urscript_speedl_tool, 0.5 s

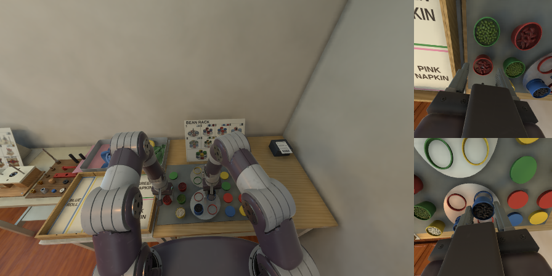R 25 791 386, 0 100 0, 99 0 14, 48. L -226 797 361, 0 100 0, 100 0 -4, 62. Base. Camera 866, 0 69 72, 100 0 0

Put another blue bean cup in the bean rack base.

speedl(in_tool([-0.001, 0.003, 0.036, 0.00, 0.00, 0.00]), a=5) # right
rq_move(152) # right
speedl(in_tool([0.001, 0.001, 0.044, 0.00, 0.00, 0.00]), a=5) # left
rq_move(87) # left
set_base([0.000, 0.000, 0.000])
